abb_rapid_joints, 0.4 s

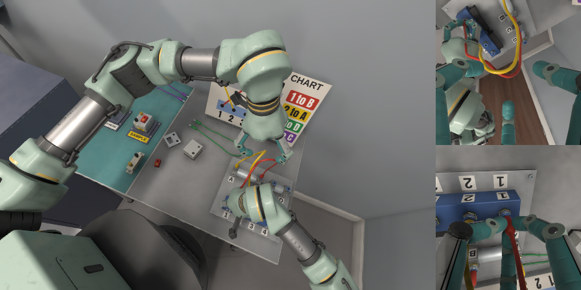R joints 71 31 -80 118 -138 102 154, 424 -54 84, 6 23 -97, 18 96 24, 8, tips 0 -10 144, 10 8 146, -11 6 145. L joints 99 14 -70 87 -121 114 57, 516 -37 339, 11 -32 -94, 95 32 0, 67, tips 0 41 143, 36 -21 143, -36 -21 144. Torso joints 381. Base. Camera 244 -63 765, 40 25 -88, 66 -75 9
T_ROB_R: MoveAbsJ [71.3,31.0,-79.6,118.4,-138.2,102.0,153.9], vmax, fine, tool0;
T_ROB_R: g_MoveTo 7.6;
T_ROB_R: Set_thumb [0.0,-10.2,144.4];
T_ROB_R: Set_index [9.7,7.8,146.0];
T_ROB_R: Set_middle [-11.1,6.5,145.4];
T_ROB_L: MoveAbsJ [99.1,14.3,-69.5,86.9,-121.1,113.8,56.6], vmax, fine, tool0;
T_ROB_L: g_MoveTo 67.0;
T_ROB_L: Set_thumb [0.0,41.2,143.1];
T_ROB_L: Set_index [35.9,-20.8,143.4];
T_ROB_L: Set_middle [-36.3,-20.7,143.6];
Set_torso [381.2];
Set_base [0.0,0.0,0.0];

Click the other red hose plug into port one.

T_ROB_R: MoveAbsJ [70.4,30.7,-80.2,117.6,-138.6,101.3,153.7], vmax, fine, tool0;
T_ROB_R: g_MoveTo 0.0;
T_ROB_R: Set_thumb [0.0,-1.1,140.5];
T_ROB_R: Set_index [-4.9,-2.6,136.8];
T_ROB_R: Set_middle [3.9,-2.1,136.7];
T_ROB_L: MoveAbsJ [99.1,14.3,-69.7,86.3,-121.0,113.7,56.0], vmax, fine, tool0;
T_ROB_L: g_MoveTo 67.1;
T_ROB_L: Set_thumb [0.0,41.3,143.1];
T_ROB_L: Set_index [35.6,-20.5,143.3];
T_ROB_L: Set_middle [-36.3,-20.5,143.2];
